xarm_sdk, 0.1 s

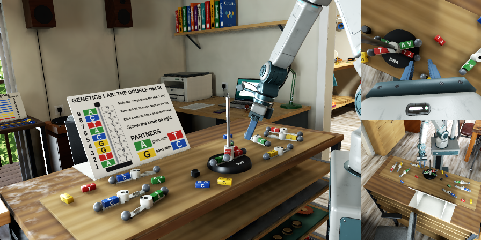R 428 -240 98, 35 2 -94, 8 -100 1, 36. Camera 182 803 401, 43 -88 -22, -90 -43 -6
arm.set_servo_cartesian([427.9, -240.1, 98.4, 179.7, -20.7, 4.8])
arm.set_gripper_position(281)

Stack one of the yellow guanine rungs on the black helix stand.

arm.set_servo_cartesian([414.3, -247.1, 94.4, 179.7, -19.6, -18.7])
